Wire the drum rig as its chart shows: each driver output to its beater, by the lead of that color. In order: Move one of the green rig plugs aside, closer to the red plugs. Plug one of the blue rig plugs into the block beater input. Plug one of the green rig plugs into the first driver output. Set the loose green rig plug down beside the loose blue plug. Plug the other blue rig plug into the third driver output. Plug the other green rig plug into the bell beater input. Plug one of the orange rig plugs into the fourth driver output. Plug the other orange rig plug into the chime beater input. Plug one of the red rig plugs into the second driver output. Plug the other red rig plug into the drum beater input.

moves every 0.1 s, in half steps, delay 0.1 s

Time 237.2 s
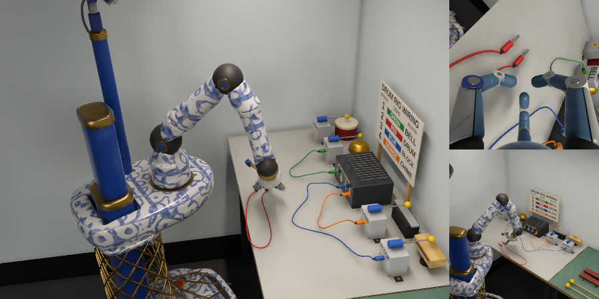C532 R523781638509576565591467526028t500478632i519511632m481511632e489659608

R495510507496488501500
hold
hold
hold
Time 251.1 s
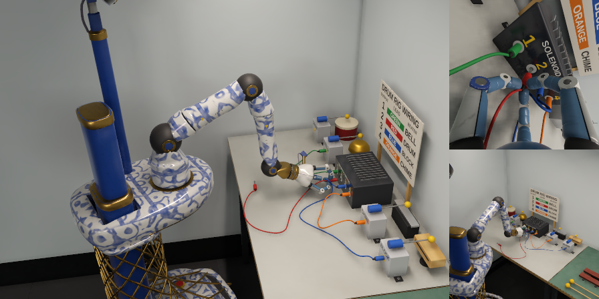C532 R582786644593537509527454416010t500487632i512507633m489505632e506684645

hold
hold
R504500499
R510500499
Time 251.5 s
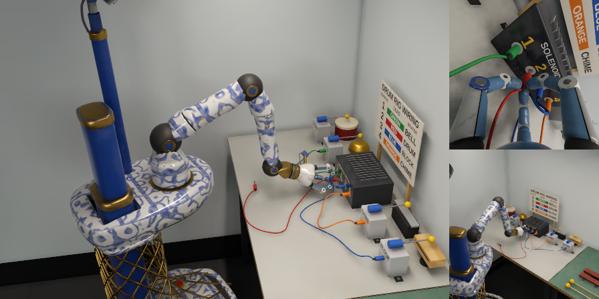C532 R583785644593536509527454416009t500487632i512507633m489505632e506684645

R517498501
R524498503
R530498503
R532500503
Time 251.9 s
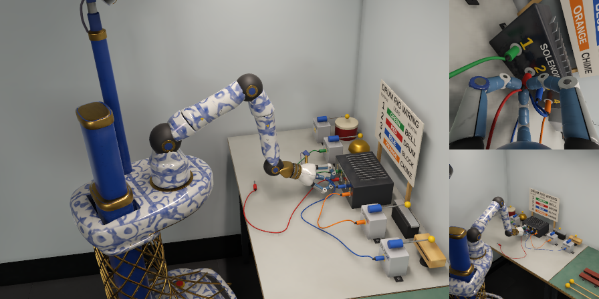C532 R585785644593537509527454416010t500487631i511506632m489505631e506684644

R530502503
R521500502
hold
hold
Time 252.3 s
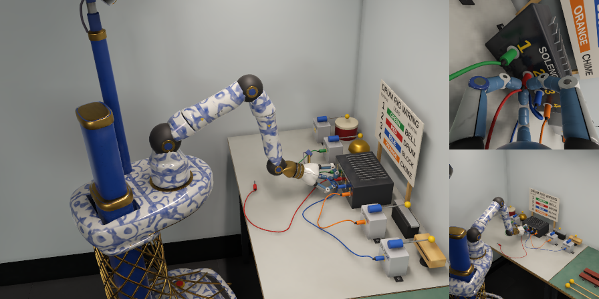C532 R587785644593537509527454416010t500487631i511506632m489505631e506685644

R510502499
R501502499
R499504499
R497504497
Rt500502500i496498498m503499499
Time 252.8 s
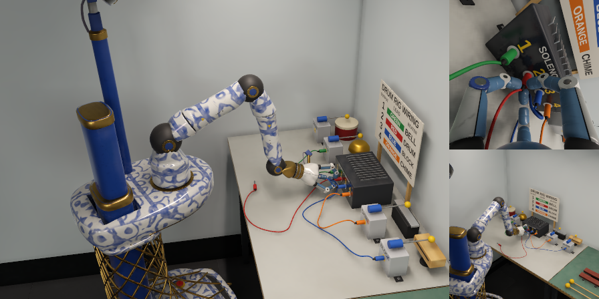C532 R587785644593536509527454416010t500487632i512507632m489505632e506685644

R499502499t500499500i499500499m499501500
R499502499t500497500i502501499m496503500
Rt500497500
Rt500497500i502502500
Rt500497500i502502500m497502500
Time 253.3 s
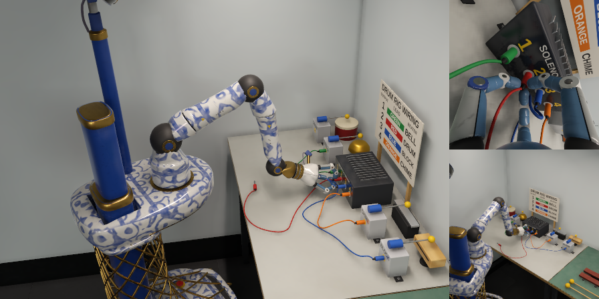C532 R587786644593536509527454416014t500485633i513507632m487507632e506685644

R494494500499500501500t500492500i506504501m494503501
R492488500500500506500
R485474498499500514500t500497500i504502500
R479464498498498521500
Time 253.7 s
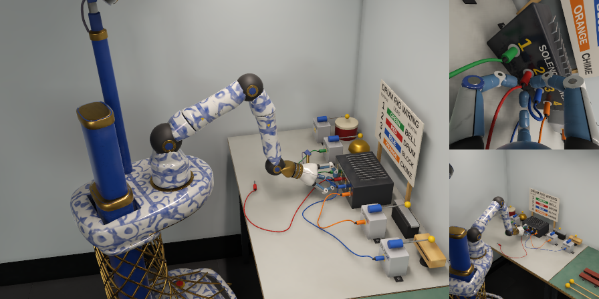C532 R586785644592538509527454416026t500478633i518510633m482510633e506683644

R468460497498488521500
R461464495498480515500
R449466495498470513500
R438464494498464513500
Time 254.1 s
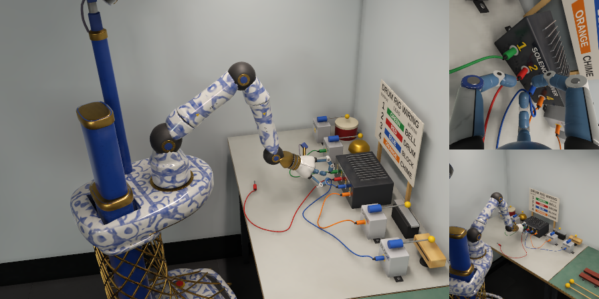C532 R579777643586550515539456419028t500478633i519511632m481511633e499670639

R430464494498462513500e462446446
R428468495499460511500e460452450
R428472495498460510500e463460450
R428476495497460508500e464464454
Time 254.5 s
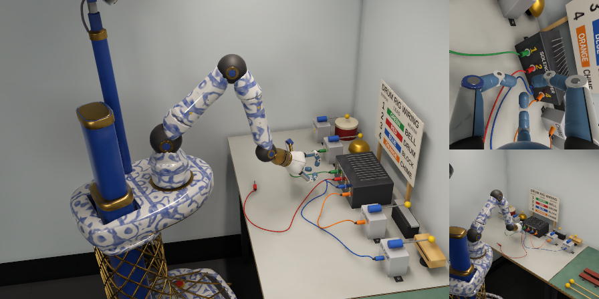C532 R567771643577556532559458431028t500478633i519511632m481511633e491659629

R428482495497460508500
R429488496497460508500
R428494498497460508500
R429500496497460508500
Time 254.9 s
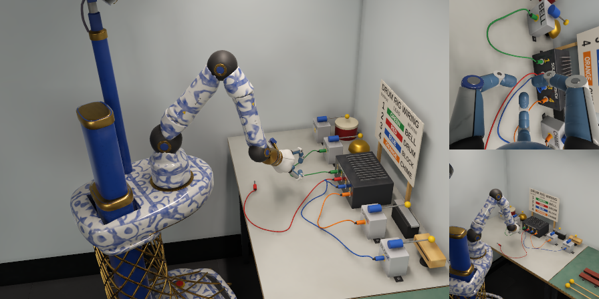C532 R549767642560562551580460455028t500478633i519511632m481511633e484652621

R429506496495458507500
R431512498495458507500
R432518497494460505500
R434524498493460507500
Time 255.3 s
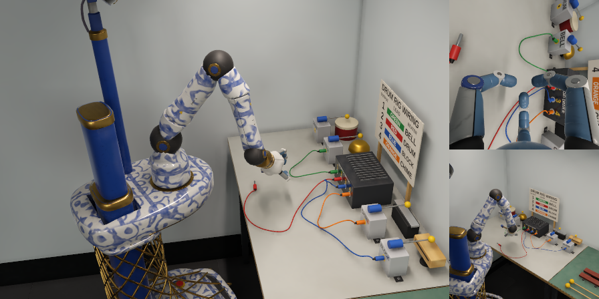C532 R534768642541567562591462481028t500478633i519511632m481511633e482651617

R436530498493460507500
R439536498491460505500
R445540499490460504500
R449542500490462504500
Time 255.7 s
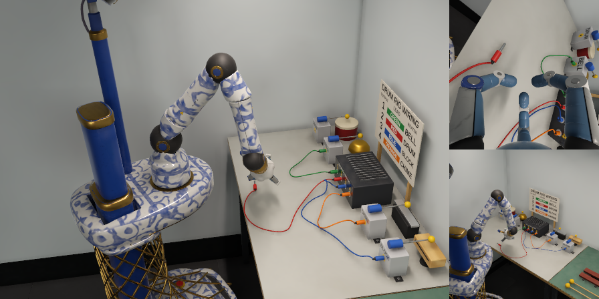C532 R520774641521572566593465509028t500478633i519511632m481511633e484653615

R462538500490466504500
R472532499491472502500
R486522499493480501500
R494514500496488501500
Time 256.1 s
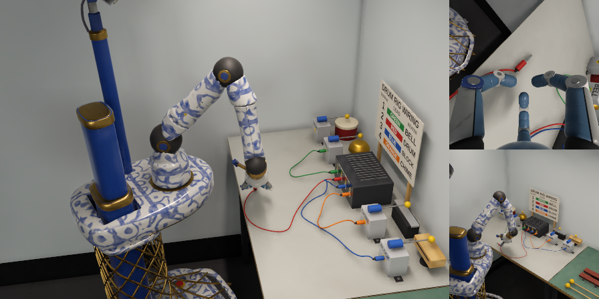C532 R511783641503577564589468534028t500478633i519511632m481511633e490657617

hold
hold
R500500500
hold
R500502503
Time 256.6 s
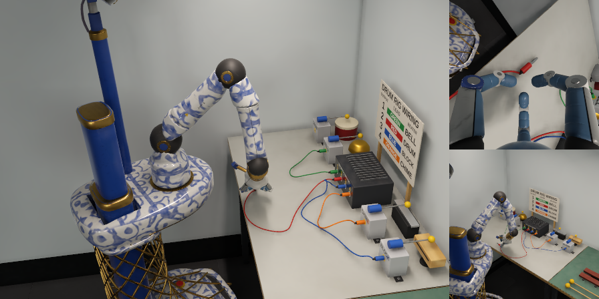C532 R510785641500578563587469539028t500478633i519511632m481511633e491658618

R498510518497502500500
R497520535
R496526547499502499500
R496526544
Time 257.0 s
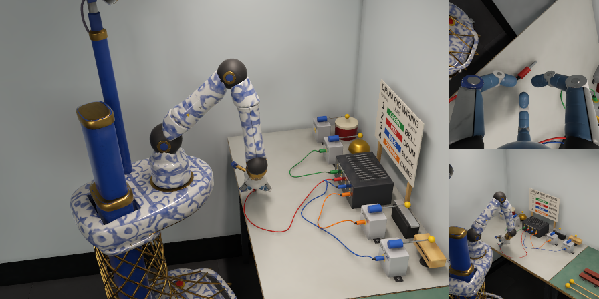C532 R510788646500579562587470539028t500478633i519511632m481511633e492659619

R497528532500502500500
R500528518
R501526507
R500518500
